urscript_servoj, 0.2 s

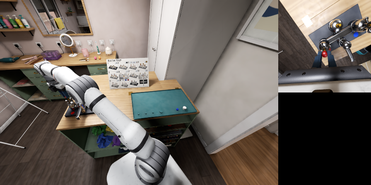R joints -27 53 45 0 83 74, 696 316 169, -1 -1 -100, -74 -67 1, 17. Torso joints 480. Base. Head -31 43. Camera -5 107 657, 63 -38 -68, -51 -86 0
servoj([-0.4629, 0.9186, 0.7834, -0.0062, 1.4519, 1.2951])
rq_move(216)
set_torso([0.480])
set_base([0.000, 0.000, 0.0000])
set_head([-0.5390, 0.7447])

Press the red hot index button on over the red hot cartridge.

servoj([-0.4630, 0.9197, 0.8122, -0.0062, 1.4223, 1.2949])
rq_move(234)
set_head([-0.5372, 0.7446])
